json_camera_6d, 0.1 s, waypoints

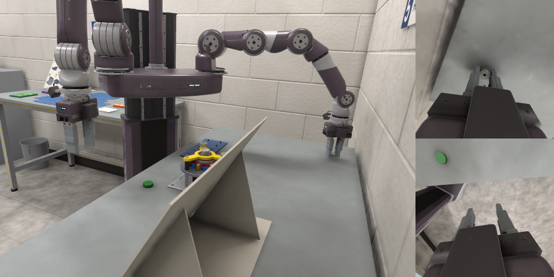R -333 17 745, -4 95 31, -30 28 -91, 50. L 504 59 1135, -5 95 31, -100 -6 1, 24. Base. Camera 409, 4 -95 -31
{"right": {"position": [-0.333, 0.017, 0.745], "rotation": [0.953, 0.132, -0.273, -0.300, 0.279, -0.912], "gripper": 0.050}, "left": {"position": [0.504, 0.059, 1.135], "rotation": [-0.031, 0.308, -0.951, -0.998, -0.058, 0.013], "gripper": 0.024}, "base": [0.000, 0.000, 0.000]}

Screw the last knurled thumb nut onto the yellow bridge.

{"right": {"position": [-0.334, 0.017, 0.745], "rotation": [0.953, 0.130, -0.273, -0.300, 0.280, -0.912], "gripper": 0.050}, "left": {"position": [0.456, 0.044, 1.102], "rotation": [0.199, 0.311, -0.929, -0.978, 0.011, -0.206], "gripper": 0.001}, "base": [0.000, 0.000, -0.001]}
